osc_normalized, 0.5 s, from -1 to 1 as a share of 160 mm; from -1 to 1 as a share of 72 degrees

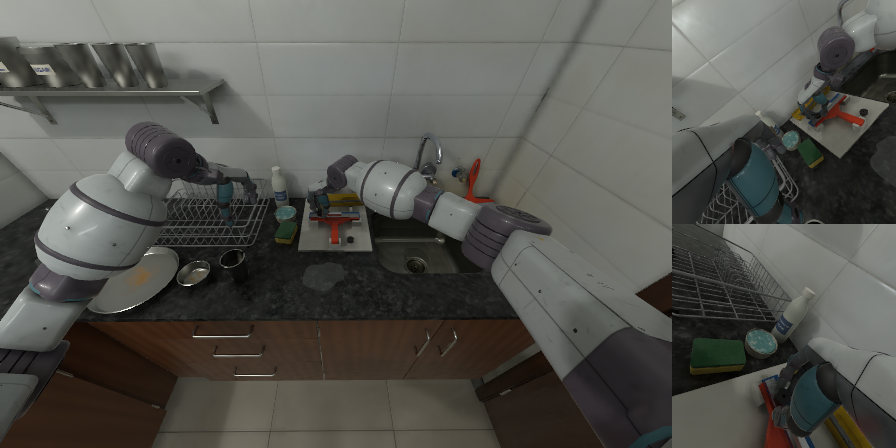R 889 61 74, 0 -1 -100, 78 63 0, 28, tips 21 34 153, 34 83 155, 9 82 154. L 688 273 245, 0 0 -100, -97 26 0, 86, tips 21 -5 153, 30 -111 155, 6 -112 154. Base. Head 0 42. Camera 180 0 645, 74 0 -67, 0 -100 0

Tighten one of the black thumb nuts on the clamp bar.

[0.002, -0.002, 0.005, -0.001, -0.001, 0.236, 0.68, -0.001, 0.027, 0.000, 0.000, -0.031, 0.000, 0.000, -0.023, 0.001, 0.000, 0.000, 0.000, 0.000, 0.000, 0.000, -0.45, 0.000, 0.000, 0.000, 0.000, 0.000, 0.000, 0.000, 0.000, 0.000, 0.000, 0.000, 0.000, 0.000, 0.000]
